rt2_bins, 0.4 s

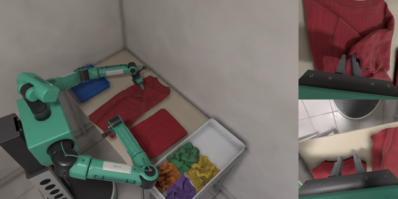R 407 -86 122, 8 1 -100, -21 98 0, 30. L 757 310 33, 24 -30 -92, -4 -95 30, 15. Base. Camera 203 -864 1543, 29 54 -79, 88 -47 0

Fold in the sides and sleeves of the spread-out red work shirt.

0 128 128 128 128 128 128 186 124 146 136 128 128 128 213 128 128 128
